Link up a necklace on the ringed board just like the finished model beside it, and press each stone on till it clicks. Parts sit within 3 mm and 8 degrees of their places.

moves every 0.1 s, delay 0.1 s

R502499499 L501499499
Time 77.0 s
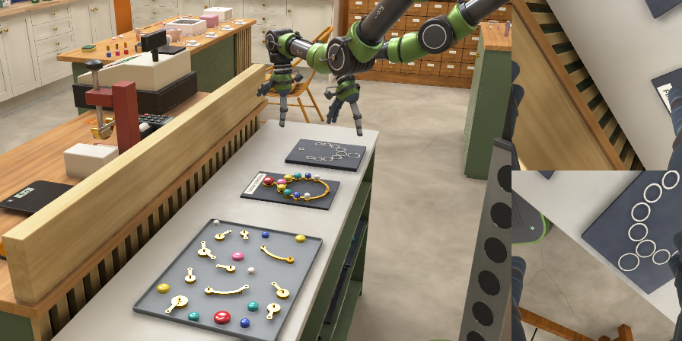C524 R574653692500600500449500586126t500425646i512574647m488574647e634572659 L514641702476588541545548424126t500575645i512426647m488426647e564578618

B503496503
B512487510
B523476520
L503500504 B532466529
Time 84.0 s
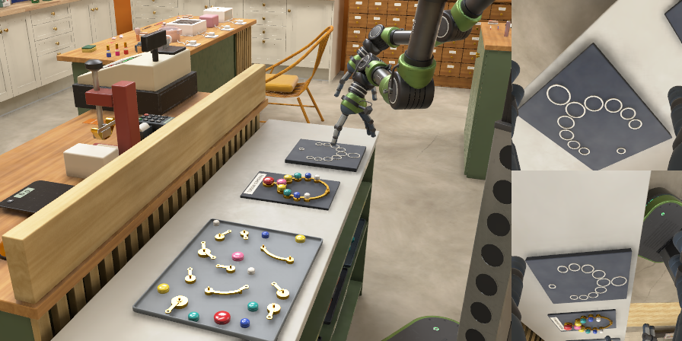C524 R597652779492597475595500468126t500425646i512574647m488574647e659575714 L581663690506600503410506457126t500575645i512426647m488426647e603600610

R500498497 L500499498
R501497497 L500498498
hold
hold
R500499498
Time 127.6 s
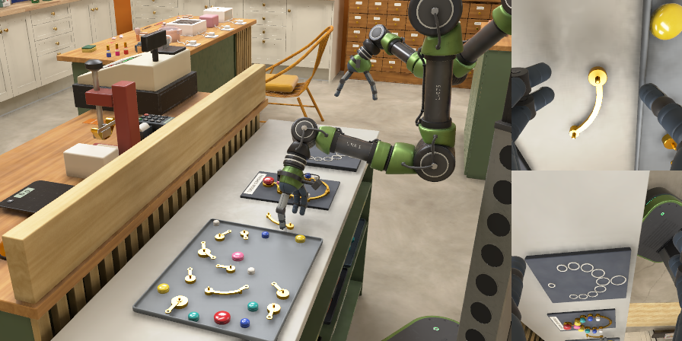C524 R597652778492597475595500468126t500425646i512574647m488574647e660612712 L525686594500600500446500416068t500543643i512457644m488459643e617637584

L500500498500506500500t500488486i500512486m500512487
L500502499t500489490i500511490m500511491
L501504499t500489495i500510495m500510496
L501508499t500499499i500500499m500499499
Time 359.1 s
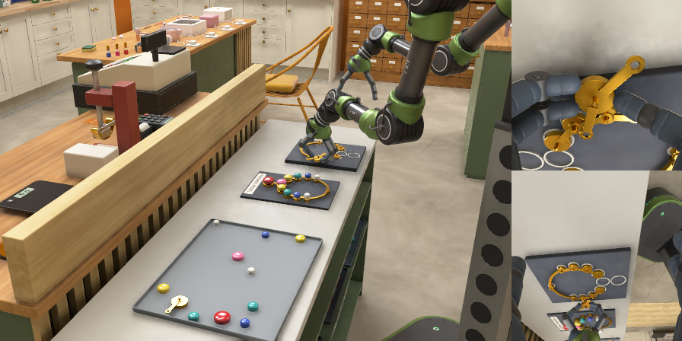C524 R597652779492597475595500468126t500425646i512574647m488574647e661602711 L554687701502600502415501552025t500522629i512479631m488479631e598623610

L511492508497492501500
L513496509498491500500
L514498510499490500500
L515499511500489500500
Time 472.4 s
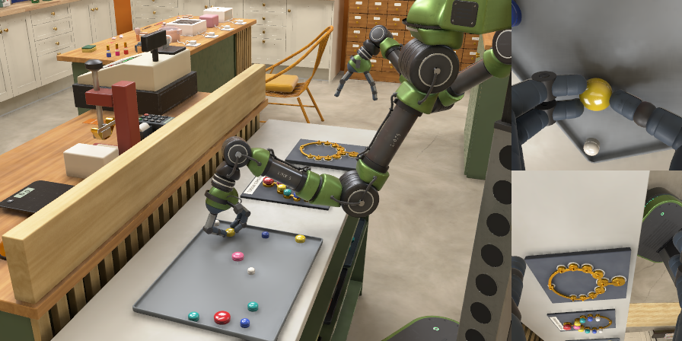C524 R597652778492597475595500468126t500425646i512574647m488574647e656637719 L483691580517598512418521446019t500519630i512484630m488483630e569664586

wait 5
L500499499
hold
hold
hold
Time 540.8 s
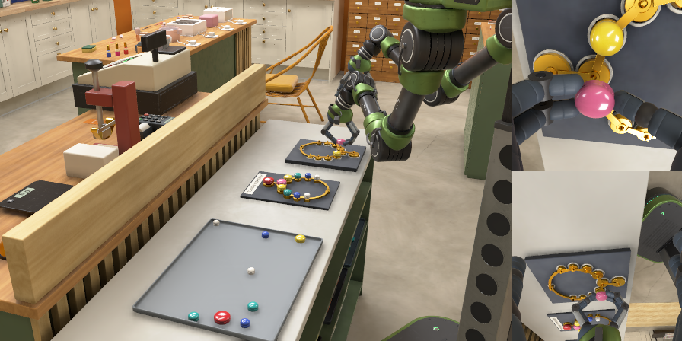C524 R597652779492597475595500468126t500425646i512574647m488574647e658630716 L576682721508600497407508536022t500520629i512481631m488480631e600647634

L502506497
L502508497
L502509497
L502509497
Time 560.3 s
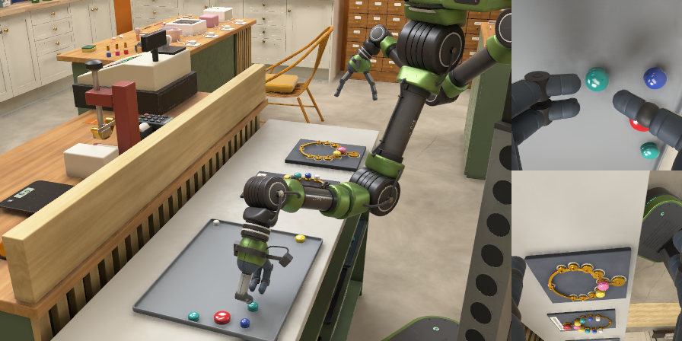C524 R597652778492597475595500468126t500425646i512574647m488574647e658630716 L500686502500600502460502408025t500522630i512479630m488479631e575652565

L502505499
L502506500
L502507501
L501507501
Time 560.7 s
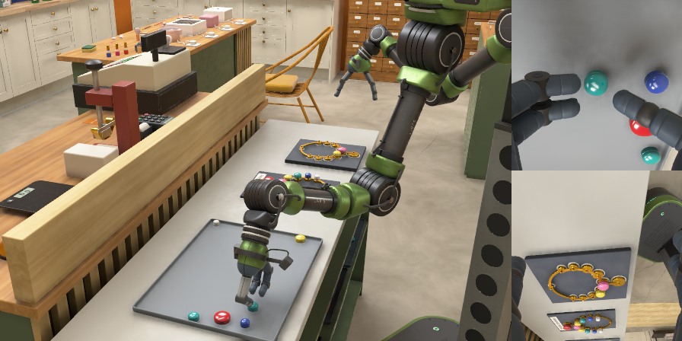C524 R597652778492597475595500468126t500425646i512574647m488574647e658630716 L500688502501600502460502408025t500522630i512479630m488479631e575652565

L501506500
L501506499
L501506499
L501506499
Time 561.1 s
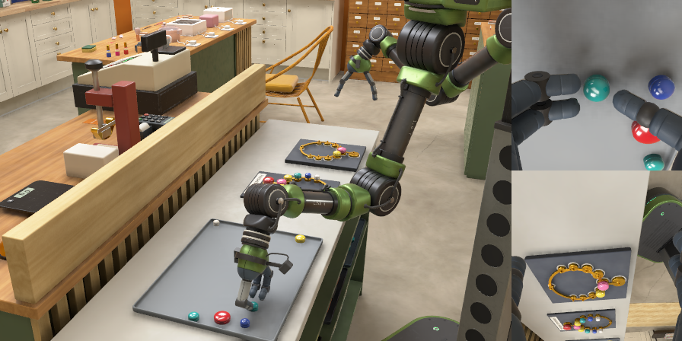C524 R597652778492597475595500468126t500425646i512574647m488574647e658630716 L500691502500600502460502408025t500522630i512479630m488479631e576653566

L501505500
L501504500
L501503500
hold
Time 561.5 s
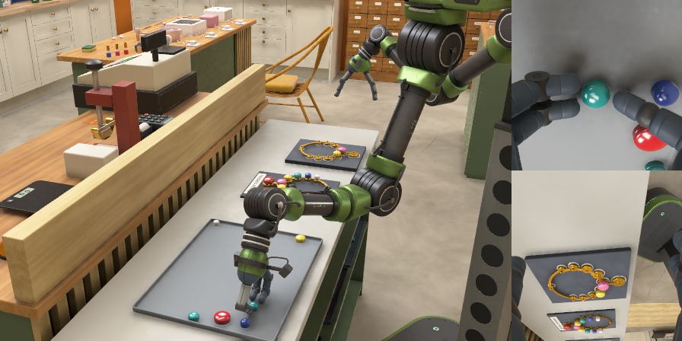C524 R597652778492597475595500468126t500425646i512574647m488574647e658630716 L500693502501600502460502408025t500522630i512479630m488479631e576653566

L501501500
hold
L501501500
L501501500
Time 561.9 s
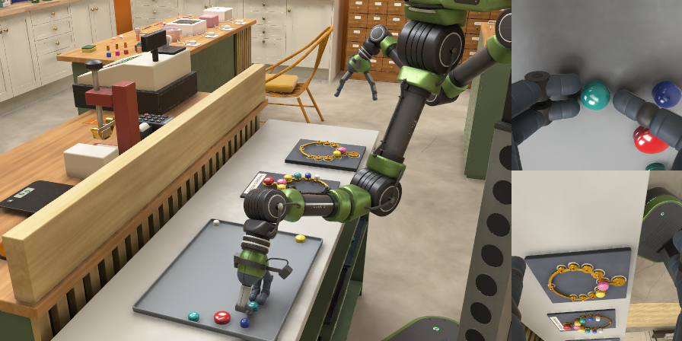C524 R597652778492597475595500468126t500425646i512574647m488574647e658630716 L500694502500600502460502408025t500522629i512479630m488479631e576653566

L501501500
L501502500t500501500
hold
L501499500
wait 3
Lt500501501
hold
hold
L501500500
Lt500497500i500503500m500503500
Lt500495500i500505500m500505500
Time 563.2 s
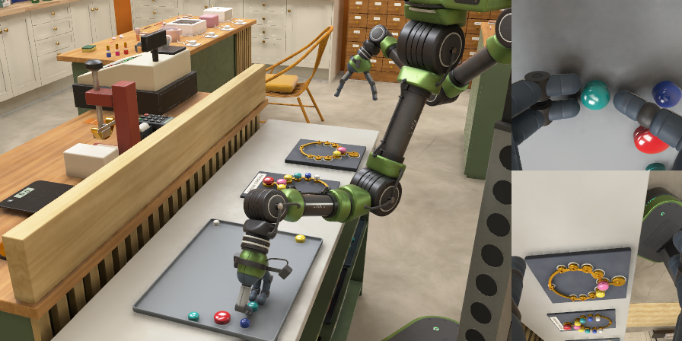C524 R597652778492597475595500468126t500425646i512574647m488574647e658630716 L499693502500600502460502408025t500522630i512480630m488480631e576653566

Lt500495500
Lt500495500i500505500m500505500
Lt500500501i500505500m500501500
Lt500501500i500502500
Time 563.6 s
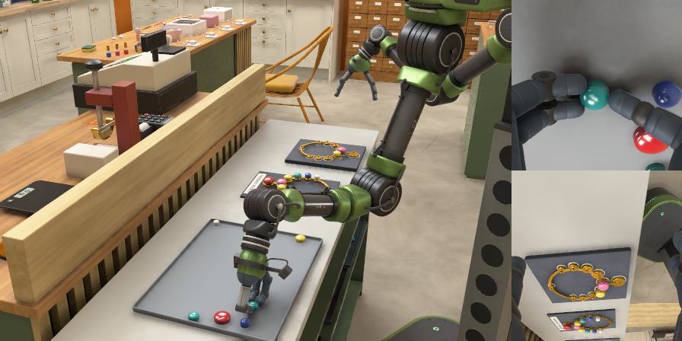C524 R597652778492597475595500468126t500425646i512574647m488574647e658630716 L499693502500600502460502408016t500518630i512484631m488483631e576653566

L501501500t500498499i500501499m500502499
Li500500499
Lt500497499
L501500500
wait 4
L501501500t500497499i500502500m500503499
L501502500
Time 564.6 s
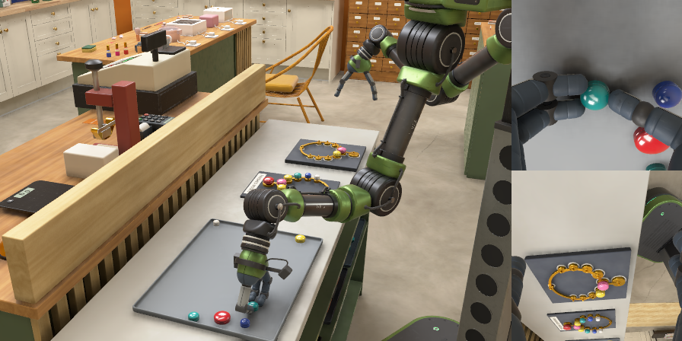C524 R597652778492597475595500468126t500425646i512574647m488574647e658630716 L499694502500600502460502408016t500517629i512485630m488483631e576653566

L501503500
Lt500497499i500502499
L501504500
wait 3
L501504500
hold
hold
L502501500
L502498500
L502496501
L502496503
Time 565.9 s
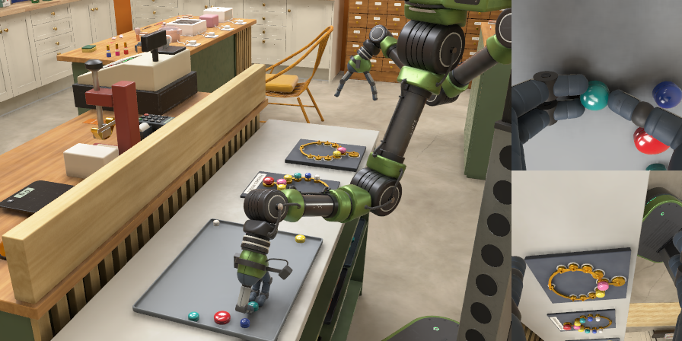C524 R597652778492597475595500468126t500425646i512574647m488574647e658630716 L500694502500600502460502408016t500517629i512485630m488483631e576653566

L506496513
L510497525500499500500
L514499536500498500500
L514499542500497500500
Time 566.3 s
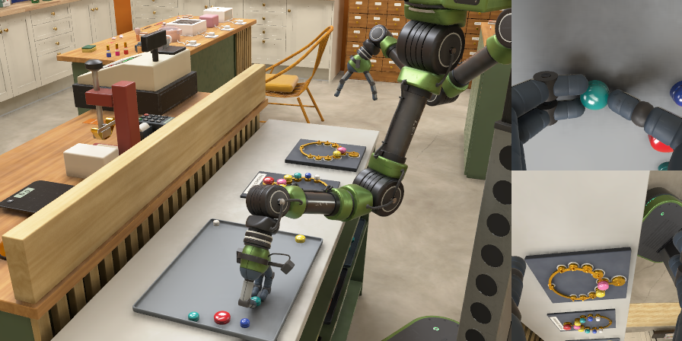C524 R597652778492597475595500468126t500425646i512574647m488574647e658630716 L502693510500600502461502408016t500517629i512485630m488483631e580655570

L515500545
L515500547500498500500
L516500547501498500500
L515499546501498500500
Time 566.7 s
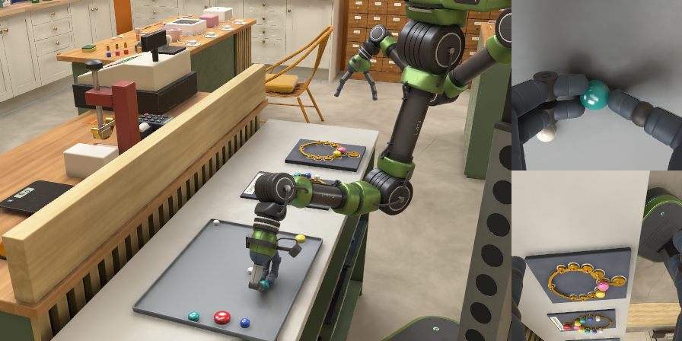C524 R597652778492597475595500468126t500425646i512574647m488574647e658630716 L507693526500600502464502407016t500517629i512485630m488483631e588658578

L515499546501498500500
L514500547
L513500547
L512499547501499499500
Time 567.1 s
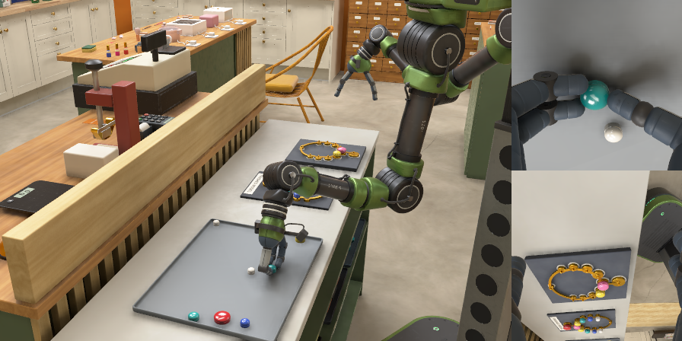C524 R597652778492597475595500468126t500425646i512574647m488574647e658630716 L511693542500600502465502406016t500517629i512485630m488483631e597660584

L511499547501498499500
L511499546
L512499547
L512498547500499500500
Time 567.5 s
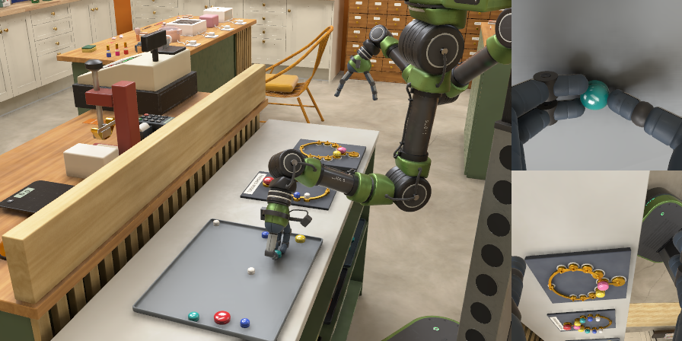C524 R597652778492597475595500468126t500425646i512574647m488574647e658630716 L515693558501600502467502406016t500517629i512485630m488483631e603660587

L512495547m500504498
L510492546501499500500
L510494544
L509497539
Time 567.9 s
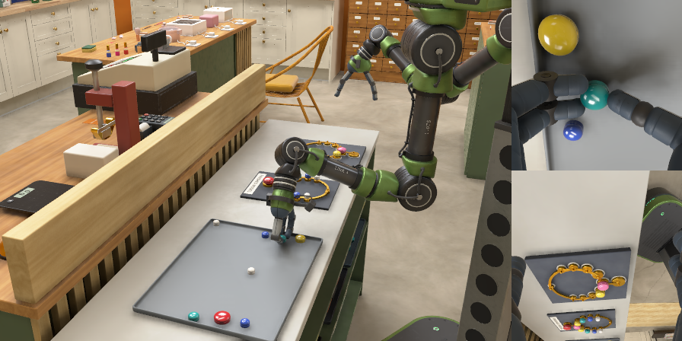C524 R597652778492597475595500468126t500425646i512574647m488574647e658630716 L519691575500600502468502405016t500517629i512485630m488484631e607660587

L508500528
L505501517
hold
L501500502
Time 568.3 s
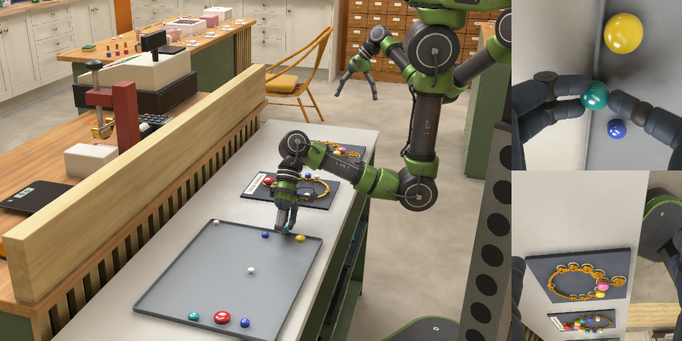C524 R597652778492597475595500468126t500425646i512574647m488574647e658630716 L520691583500600502468502405016t500517629i512485630m488484631e608660587

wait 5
L500500499
hold
hold
hold
L501500499
hold
hold
L501500499
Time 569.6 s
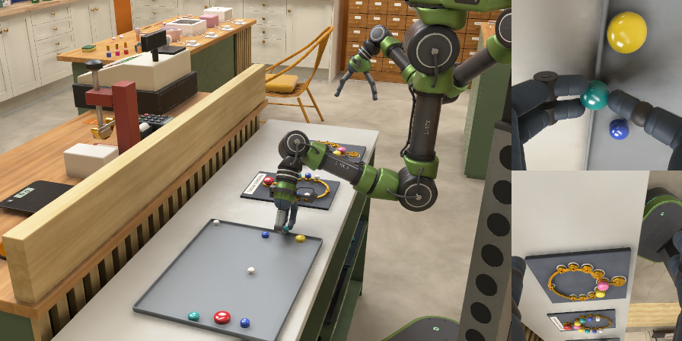C524 R597652778492597475595500468126t500425646i512574647m488574647e658630716 L520691583501600503468503405016t500517629i512485630m488484631e608660587

L501501499
hold
L501501499
hold
L501500499
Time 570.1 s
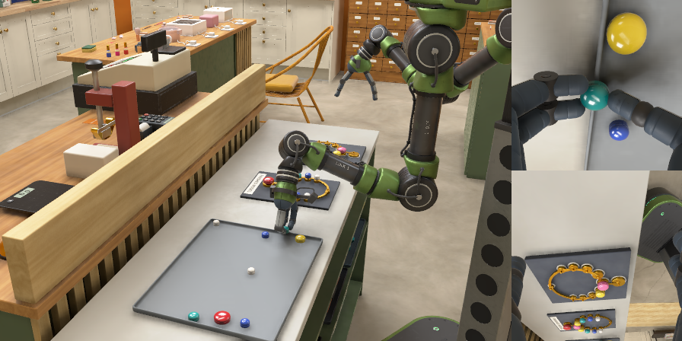C524 R597652779492597475595500468126t500425646i512574647m488574647e658630716 L520691583501600503468503405015t500517629i512485630m488484631e608660587

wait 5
Lt500498499i500501500
Lt500499500m500502499
Lt500501500i500499500m500499500
Lt500502500i500498500m500498500
Lm500498500
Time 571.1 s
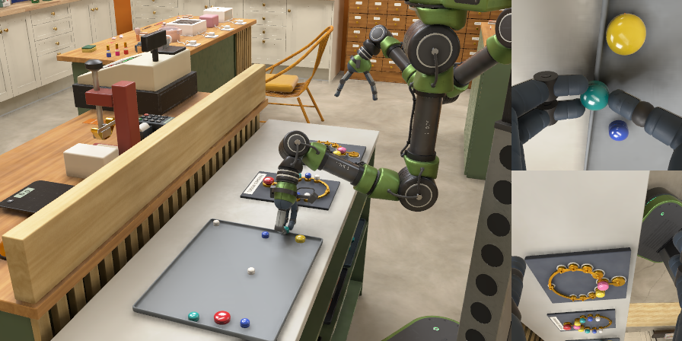C524 R597652778492597475595500468126t500425646i512574647m488574647e658630716 L520691582501600503468503405017t500518629i512484630m488483631e608660587

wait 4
L501500500
L501501500501500500500
L501502500502500499500
L501502499503500499500
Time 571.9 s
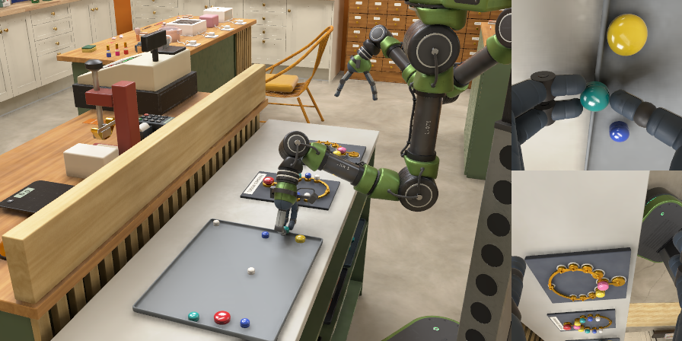C524 R597652778492597475595500468126t500425646i512574647m488574647e658630716 L521692583501600504468504405020t500519629i512483630m488482631e608660587

L500502499503500499500
L501501499503500499500
L501501499
hold
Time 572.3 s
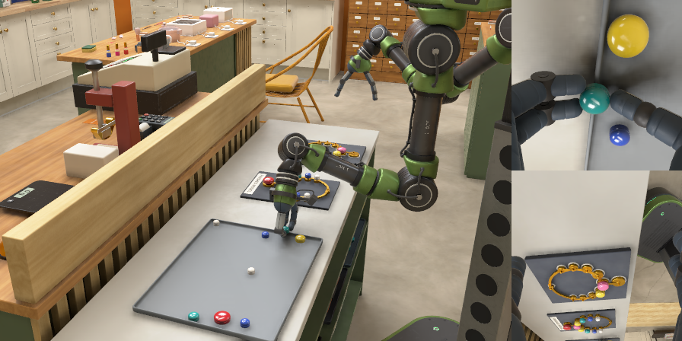C524 R597652778492597475595500468126t500425646i512574647m488574647e658630716 L521693583502600507468507405020t500519629i512483630m488482631e608660587

hold
Lt500495500i500505500m500505500
hold
Lt500498500m500505500
Lt500499499i500500499m500501499
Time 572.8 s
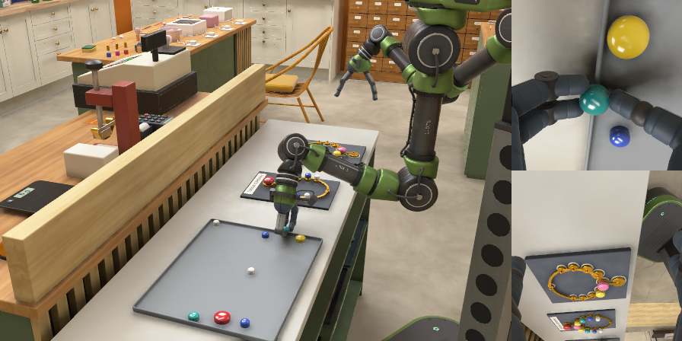C524 R597652778492597475595500468126t500425646i512574647m488574647e658630716 L521693583502600507468507405015t500517630i512486631m488484631e608660587

Lt500497498i500501499m500502498
Lt500495497i500502499m500503498
Li500502499
Li500503499
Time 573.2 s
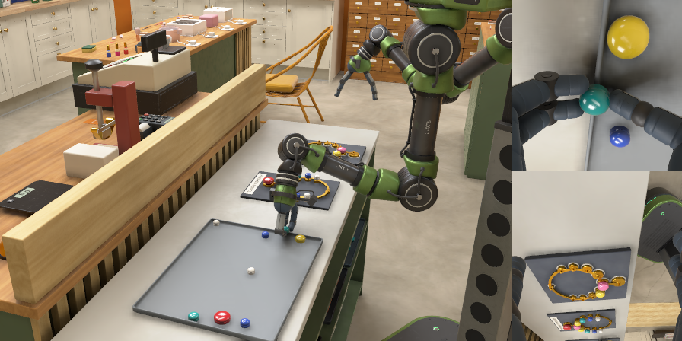C524 R597652778492597475595500468126t500425646i512574647m488574647e658630716 L521693583502600507468507405015t500517629i512485631m488483631e608660587

hold
hold
L500498500
L500495500
L501488504500501501500
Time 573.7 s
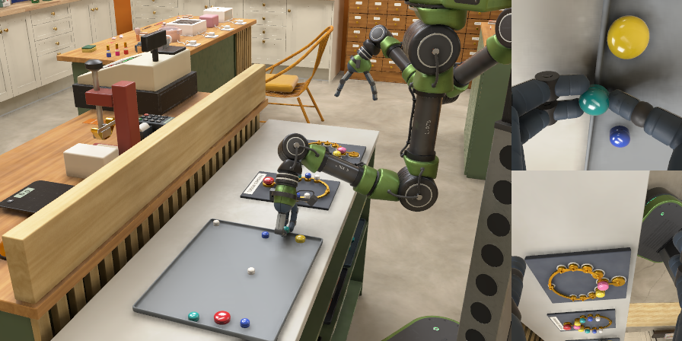C524 R597652778492597475595500468126t500425646i512574647m488574647e658630716 L521692583502600507468507405015t500517629i512486630m488483631e607660587

L504482510501502501500
L509480524501505502500
L514482537501508502500
L519485548500511503500
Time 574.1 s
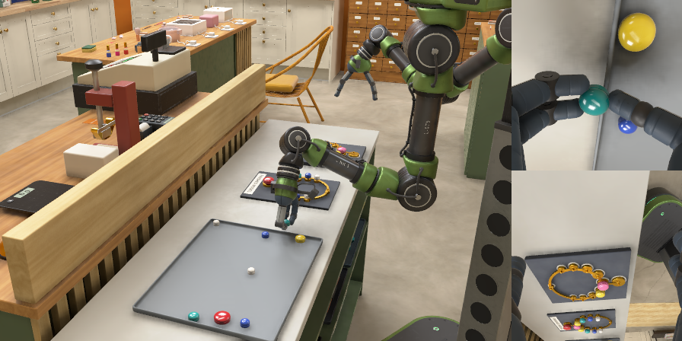C524 R597652778492597475595500468126t500425646i512574647m488574647e658630716 L522687588501600507465507407015t500517629i512486630m488483631e608660587

L521487553501513503500
L522488556502514503500
L522490557502513503500
L521492557503513503500
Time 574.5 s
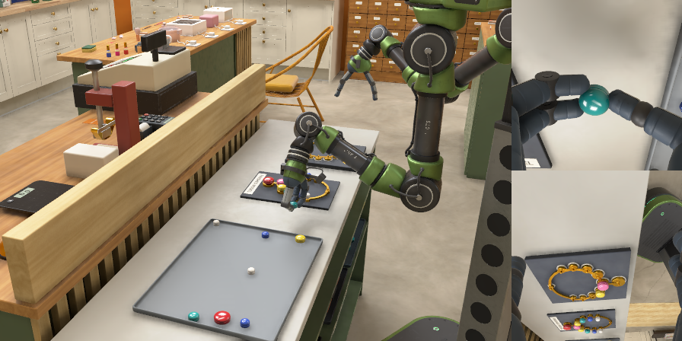C524 R597652779492597475595500468126t500425646i512574647m488574647e658630716 L529682606498600508451506413015t500517629i512486630m488483631e611660584

L519495556503513503500
L518497556504513503500
L518499556504513503500
L519500556504513502500
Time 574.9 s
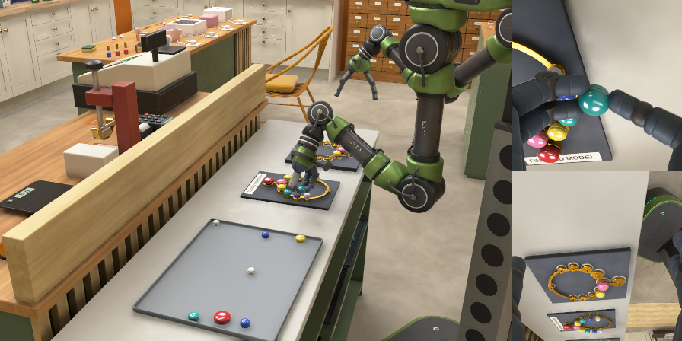C524 R597652779492597475595500468126t500425646i512574647m488574647e658630716 L535681626495599511438505422015t500517629i512486630m488483631e609660584

L520500557504513501500
L521500557504513501500
L522500557504513501500
L522500556503513501500
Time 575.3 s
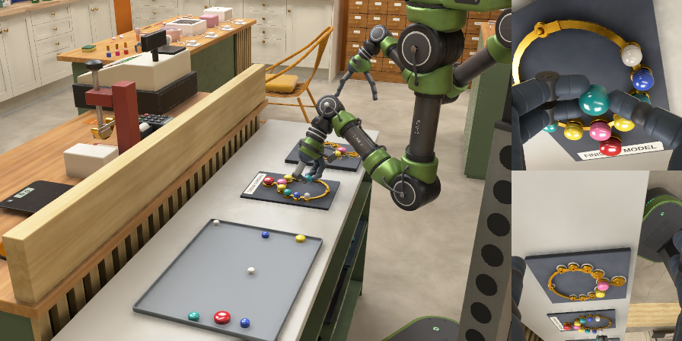C524 R597652779492597475595500468126t500425646i512574647m488574647e658630716 L542681646495599515426507433015t500517629i512486630m488483631e605660587

L522499556503513500500
L521500556502513500500
L521501556502513500500
L520501556502511499500
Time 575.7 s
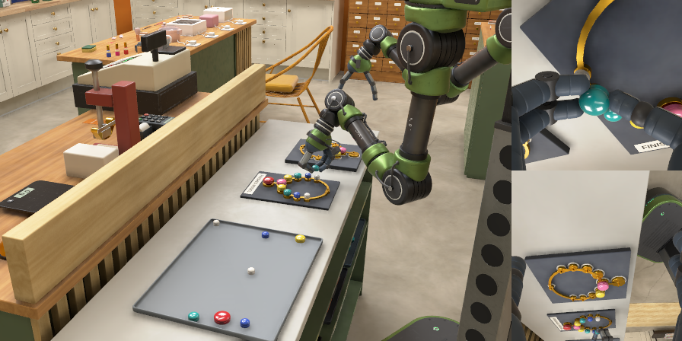C524 R597652779492597475595500468126t500425646i512574647m488574647e658630716 L549681666497598518417507445015t500517629i512486630m488483631e601660596

L520500556502508499500
L519499556501505498500
L519499556500503498500
L519500557499502497500
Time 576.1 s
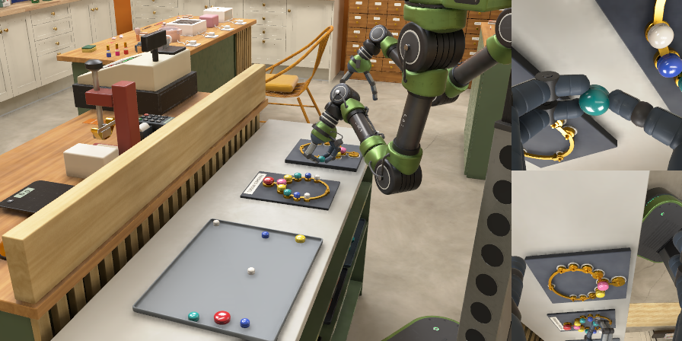C524 R597652779492597475595500468126t500425646i512574647m488574647e658630716 L557682688500598518412509453015t500517629i512486630m488483631e598657610

L520501558499502497500
L520501558498502497500
L520500558497502498500
L520499557496502498500
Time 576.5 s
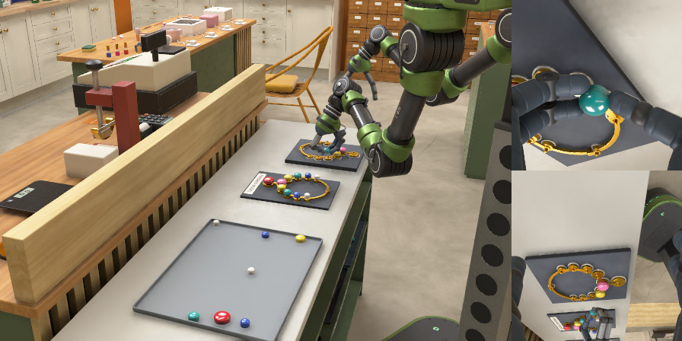C524 R597652779492597475595500468126t500425646i512574647m488574647e658630716 L564682708504599515411510455015t500517629i512486630m488483631e596651627

L520499556496502498500
L519499554496502498500
L517499551496502498500
L514499543496501498500
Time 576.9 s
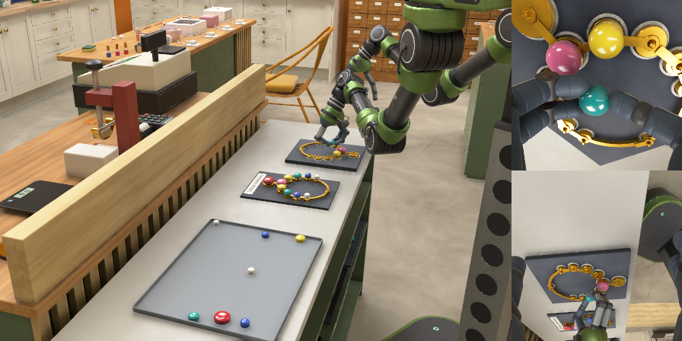C524 R597652779492597475595500468126t500425646i512574647m488574647e658630716 L570683726506599510411510456015t500517629i512486630m488483631e596639646

L511499534496501498500
L508499522497501499500
L505498512498501499500
hold
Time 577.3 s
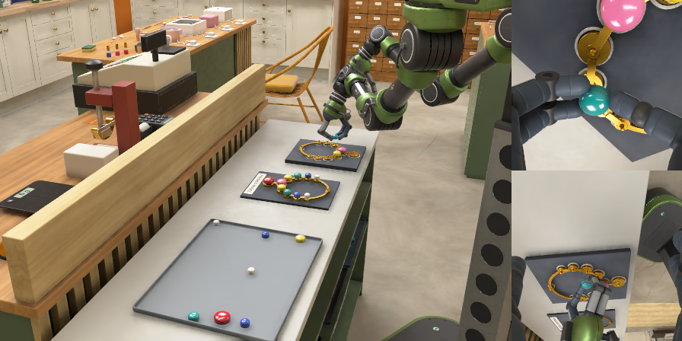C524 R597652779492597475595500468126t500425646i512574647m488574647e658630716 L574683738508600504410509457015t500517629i512486630m488483631e597628657

L500498500500500500500
hold
Lt500497499i500503498m500504498
hold
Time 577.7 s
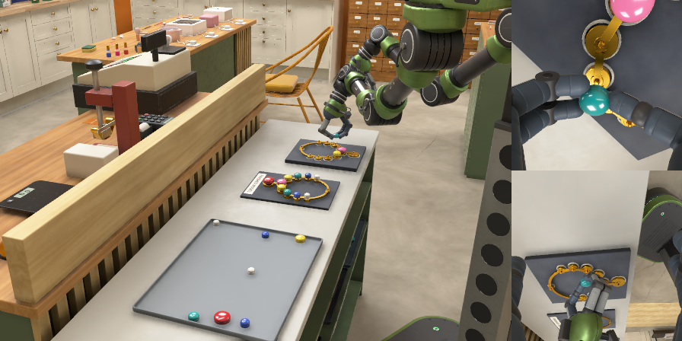C524 R597652779492597475595500468126t500425646i512574647m488574647e658630716 L574682738508600504410509457015t500517629i512486630m488483631e597628657

hold
hold
hold
L499499497
hold
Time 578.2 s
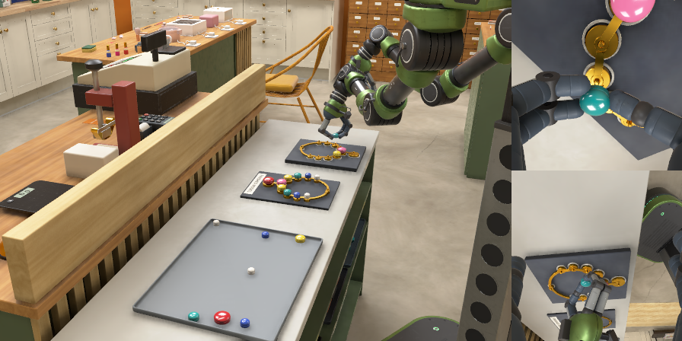C524 R597652779492597475595500468126t500425646i512574647m488574647e658630716 L574682738508600504410509457015t500517629i512486630m488484630e597628657

hold
L500499499
hold
hold
L500501499
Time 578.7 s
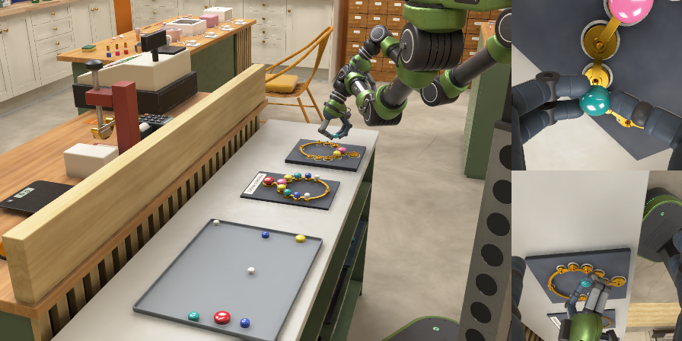C524 R597652779492597475595500468126t500425646i512574647m488574647e658630716 L574682738508600504410509457015t500517629i512486630m488484630e597628657

L500502499
L501505499
L501506500
L501507500
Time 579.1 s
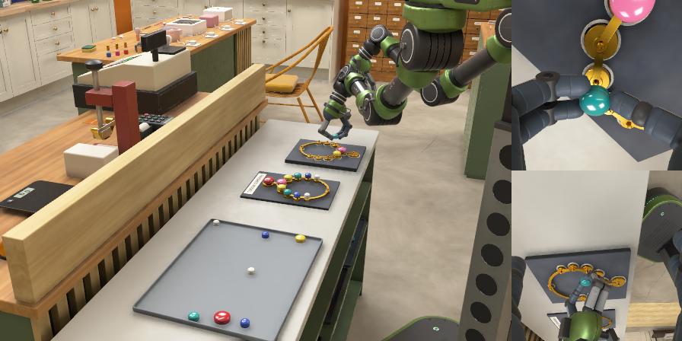C524 R597652779492597475595500468126t500425646i512574647m488574647e658630716 L574684738508600504410509457015t500517629i512486630m488484630e597628658

L501506500
L501506499
L500505499
L500503498
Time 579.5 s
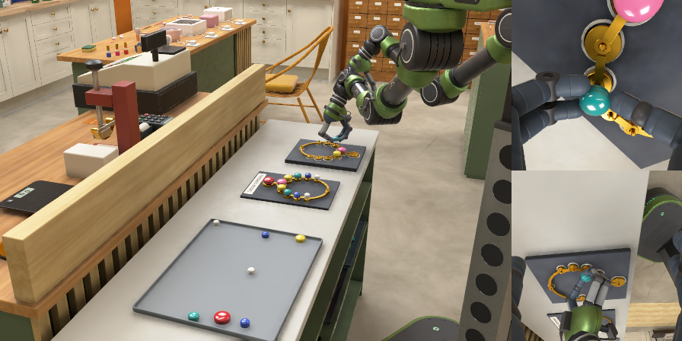C524 R597652779492597475595500468126t500425646i512574647m488574647e658630716 L574686739508600504410509457015t500517629i512486630m488484630e597627658

L500502498
hold
hold
hold
